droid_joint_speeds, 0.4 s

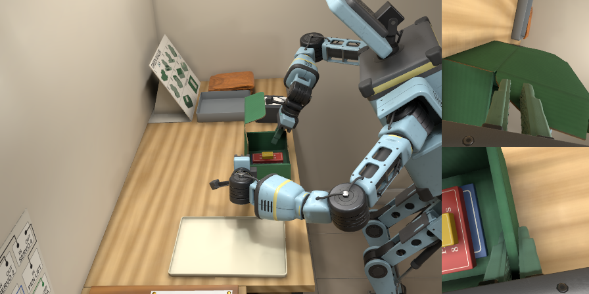R joints 121 26 -103 117 -121 76 -93, 497 -55 46, 43 8 -90, 18 -98 0, 9. L joints 81 59 -58 86 -28 58 1, 559 236 120, 17 -97 -18, 1 -18 98, 14. Torso joints 366. Base. Camera 266 1580 970, 23 -84 -50, -97 -22 -7

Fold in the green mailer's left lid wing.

[0.00, 0.00, 0.00, 0.00, 0.00, 0.00, 0.00, 1.00, -0.26, 0.18, 0.05, 0.65, 0.07, -0.58, 0.02, 0.88, 0.000, 0.000, 0.000, 0.000]
